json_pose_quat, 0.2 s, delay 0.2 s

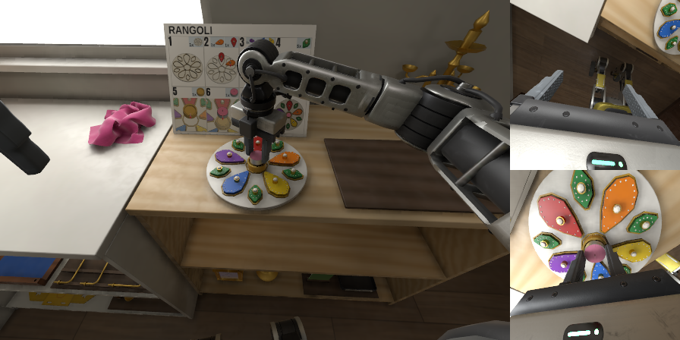R 487 -84 54, 0 0 -100, -72 -69 0, 37. L 282 219 264, 0 0 -100, 0 -100 0, 110. Base. Head -10 46. Camera 119 -14 384, 68 -12 -72, -17 -98 0
{"right": {"position": [0.487, -0.084, 0.054], "rotation": [0.002, -0.920, 0.392, -0.001], "gripper": 0.037}, "left": {"position": [0.282, 0.219, 0.264], "rotation": [0.000, 1.000, 0.001, 0.000], "gripper": 0.110}, "base": [0.000, 0.000, 0.000], "head": [-0.174, 0.804]}

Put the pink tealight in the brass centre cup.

{"right": {"position": [0.487, -0.084, 0.044], "gripper": 0.056}, "head": [-0.171, 0.803]}
